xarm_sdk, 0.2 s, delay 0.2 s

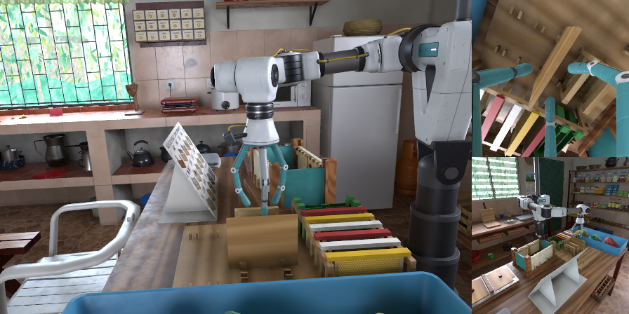R 469 202 176, 0 -1 -100, 18 -98 1, 59, tips 0 -36 199, 31 18 200, -31 18 200. Base. Camera 423 960 496, 13 -96 -26, -99 -12 -4
arm.set_servo_cartesian([468.9, 202.0, 176.0, 179.6, 0.2, 10.2])
arm.set_gripper_position(287)
arm.move_thumb(0.0, -36.1, 199.5)
arm.move_index(31.1, 17.9, 199.7)
arm.move_middle(-31.0, 17.9, 199.8)
base.move(0.0, 0.0, 0.0)

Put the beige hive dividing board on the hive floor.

arm.set_servo_cartesian([469.1, 202.6, 172.5, 179.8, 0.0, 10.0])
arm.set_gripper_position(288)
arm.move_thumb(0.0, -36.2, 199.5)
arm.move_index(31.2, 18.0, 199.7)
arm.move_middle(-31.2, 17.9, 199.8)
base.move(0.0, -0.1, 0.0)
